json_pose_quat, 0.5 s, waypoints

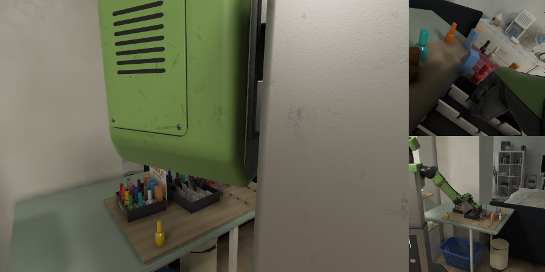R 380 -546 867, 0 -2 -100, -28 -96 2, 0, tips 15 39 125, 24 54 125, 6 53 125, -10 42 59. Base. Camera -97 233 1310, 48 -85 -22, -87 -49 0
{"arm": {"position": [0.380, -0.546, 0.867], "rotation": [0.012, 0.990, -0.143, 0.004], "gripper": 0.000, "thumb": [0.015, 0.039, 0.125], "index": [0.024, 0.054, 0.125], "middle": [0.006, 0.053, 0.125], "ring": [-0.010, 0.042, 0.059]}, "base": [0.000, 0.000, 0.000]}

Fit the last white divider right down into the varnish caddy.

{"arm": {"rotation": [0.011, 0.989, -0.147, 0.003], "gripper": 0.007, "thumb": [0.015, 0.034, 0.125], "index": [0.024, 0.058, 0.125], "middle": [0.006, 0.057, 0.126]}}
